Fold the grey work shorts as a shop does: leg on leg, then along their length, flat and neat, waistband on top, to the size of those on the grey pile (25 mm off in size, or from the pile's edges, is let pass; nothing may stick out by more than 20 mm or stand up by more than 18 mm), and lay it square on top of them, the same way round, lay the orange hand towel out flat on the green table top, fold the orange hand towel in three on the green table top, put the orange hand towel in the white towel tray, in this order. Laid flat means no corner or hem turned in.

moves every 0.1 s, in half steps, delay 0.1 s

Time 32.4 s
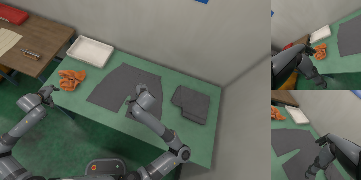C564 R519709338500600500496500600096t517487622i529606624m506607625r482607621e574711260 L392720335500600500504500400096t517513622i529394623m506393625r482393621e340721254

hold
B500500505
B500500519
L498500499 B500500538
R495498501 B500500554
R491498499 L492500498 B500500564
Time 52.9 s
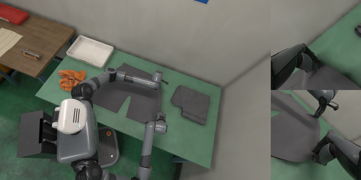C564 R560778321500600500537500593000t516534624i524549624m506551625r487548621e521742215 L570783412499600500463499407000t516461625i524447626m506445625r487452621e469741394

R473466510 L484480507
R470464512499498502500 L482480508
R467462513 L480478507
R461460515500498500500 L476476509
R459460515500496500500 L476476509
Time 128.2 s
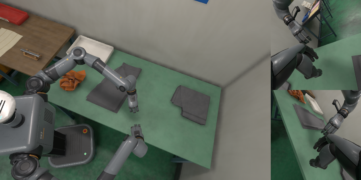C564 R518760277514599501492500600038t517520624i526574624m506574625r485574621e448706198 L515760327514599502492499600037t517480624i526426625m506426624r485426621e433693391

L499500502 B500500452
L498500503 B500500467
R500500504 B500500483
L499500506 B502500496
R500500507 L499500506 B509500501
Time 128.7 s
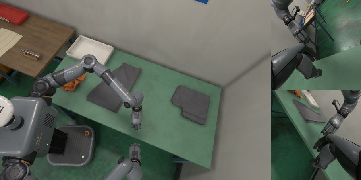C564 R516760259514599500503500600038t517520624i526574624m506574625r485574621e438706189 L518760309514599500503499600037t517480624i526426625m506426624r485426621e444692382

B518500502
B527500501
R506504497 B536500500
B544500500
B550500500
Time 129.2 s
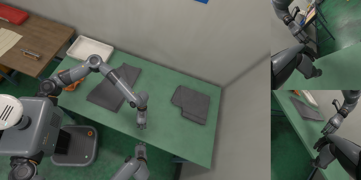C564 R532760260514599500502500600038t517520624i526574624m506574625r485574621e454706189 L534760310514599500502499600037t517480624i526426625m506426624r485426621e459692383

B556500500
B560500500
B563500500
B564500500
B565500500
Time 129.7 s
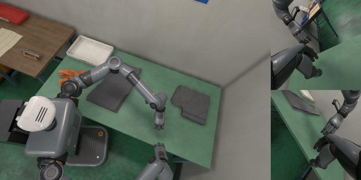C564 R561760260514599500502500600038t517520624i526574624m506574625r485574621e486706188 L563761309514599500502499600037t517480624i526426625m506426624r485426621e492692382

B563500501
B560500501
B554500501
B549500500
B542500500
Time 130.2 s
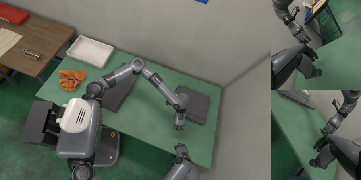C564 R596760259514599500502500600038t517520624i526574624m506574625r485574621e518706188 L597761309514599500502499600037t517480624i526426625m506426624r485426621e523692381

B534500500
B525500500
B516500500
hold
B501500504
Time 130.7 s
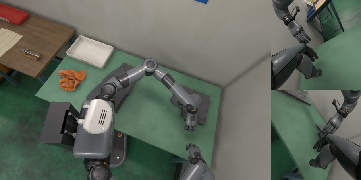C564 R608761259514599500502500600038t517520624i526574624m506574625r485574621e530706187 L610761309513599500502499600037t517480624i526426625m506426624r485426621e534693381

B499500512
B499500522
R501502503 L502502504 B500500531
R501502505 B500500539
L500500504 B500500547
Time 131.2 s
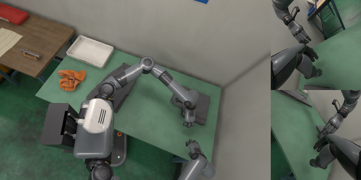C564 R609760270514599501495500600038t517520624i526574624m506574625r485574621e538706195 L607761320514599501495499600037t517480624i526426625m506426624r485426621e526693388

B500500553
L497498501498498499500 B500500559
R499498502 L499500502 B500500565
B500500571
B500500576
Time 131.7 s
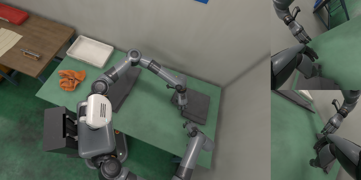C564 R609760305514599504474500597038t517520624i526574624m506574625r485574621e556706217 L596761353513599504473500596037t517480624i526426625m506426624r485426621e501693403

B500500579
B500500582
R499500502 B500500583
B500500584
B500500583
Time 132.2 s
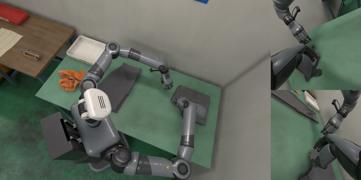C564 R594760356512599508444500583038t517520624i526574624m506574625r485574621e572706252 L567761397511599508443500582037t517480624i526426625m506426624r485426621e464693412

B500500583
R498498499 B500500581
L498498499 B500500578
B500500574
B500500569
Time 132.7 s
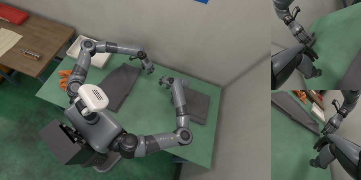C564 R571760392509599511424500565038t517520624i526574624m506574625r485574621e577706289 L533761424509599510423500564037t517480624i526426625m506426624r485426621e426693411

R501500498 B500500563
B500500557
R502500497 B500500550
L503500499 B500500543
B500500534
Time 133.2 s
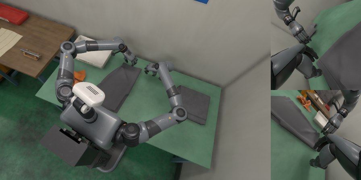C564 R543760416507599512411500545038t517520624i526574624m506574625r485574621e574706315 L499761439506599512410500544037t517480624i526426625m506426624r485426621e401693403

B500500525
L504500498 B500500517
R504500498 B500500509
hold
hold
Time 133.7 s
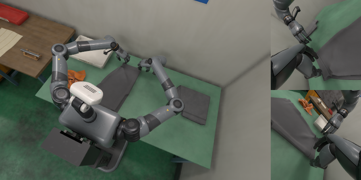C564 R536760421506599513408500540038t517520624i526574624m506574625r485574621e573706322 L491761442506599513408500539037t517480624i526426625m506426624r485426621e395693400

hold
L500498500
hold
hold
R500500500 L500500500
R498502508 L500504504
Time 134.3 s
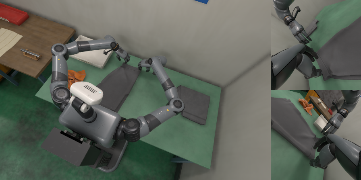C564 R536760421506599513408500540038t517520624i526574624m506574625r485574621e573706322 L491760442506599513408500539037t517480624i526426625m506426624r485426621e395693400

R494506515499500502500 L501508510498500499500
R491510520 L501514514
R490514524499498502500 L501518519498500499500
R489518531498498503500 L501522522497498498500
R487524534500498504500 L501526526497498498500
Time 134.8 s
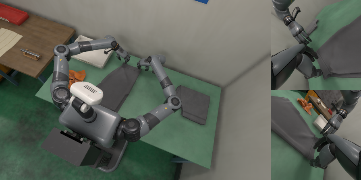C564 R534763427504599512408499539038t517520624i526574624m506574625r485574621e569709328 L492764446507599511408502539037t517480624i526426625m506426624r485426621e398696401

R487530539500498504500 L501534526494498499500
R488536537498498503500 L502538524
R491538532497498505500 L502540520497498498500
R494540526 L500540516497498498500
R496540519501500503500 L500540512
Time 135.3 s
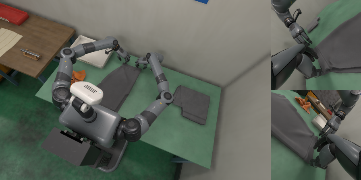C564 R532773436499600510407495538038t517520624i526574624m506574625r485574621e559715338 L492774452508600506407505537037t517480624i526426625m506426624r485426621e405705402

R497538512 L502534508e522514501
R499534509 L501528505
R500528507 L501524503
R500524504 L500522500
R501518503 L500516500
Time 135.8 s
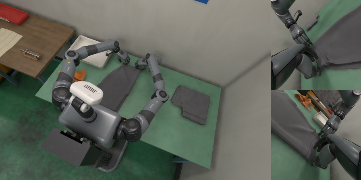C564 R531782438498599510408495538038t517520624i526574624m506574625r485574621e553718341 L492782453508599506407505537037t517480624i526426625m506426624r485426621e409709402

R500510500
hold
L500498500
hold
L500500500
R500504500 L500504500
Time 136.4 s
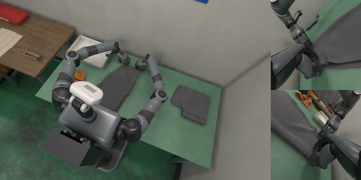C564 R531783438499599510408495538038t517520624i526574624m506574625r485574621e553719341 L492783453508599506407505537037t517480624i526426625m506426624r485426621e409709402

R500508500 L500508500
R500512500 L498510499
R502512501 L498512499
R502514501 L497512501500502500500
R500514500500498500500 L499512502
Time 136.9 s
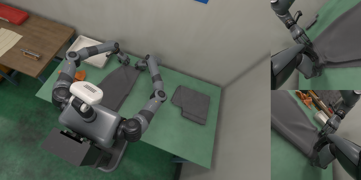C564 R532786439499599510408495538038t517520624i526574624m506574625r485574621e552720342 L492786453508599506407505537037t517480624i526426625m506426624r485426621e410711402

R500512500 L500510500
R502508501 L500508500
R500504500 L499504502
hold
hold
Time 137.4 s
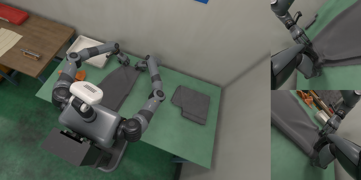C564 R532788439498599510407495537038t517520624i526574624m506574625r485574621e550721343 L492788453508599506408505538037t517480624i526426625m506426624r485426621e411712401

hold
R500502500 L501502498
R500504500 L500504500
R500506500 L500506500
R500506500 L500506500
R500508500 L500508500
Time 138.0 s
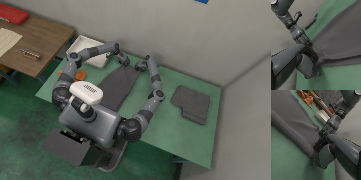C564 R532789439498599510407495537038t517520624i526574624m506574625r485574621e550722343 L492789453508599506408505538037t517480624i526426625m506426624r485426621e411713401

R500508500 L500508500
R499508502
Ri500501501 L500508500
hold
R502508501
L499508502
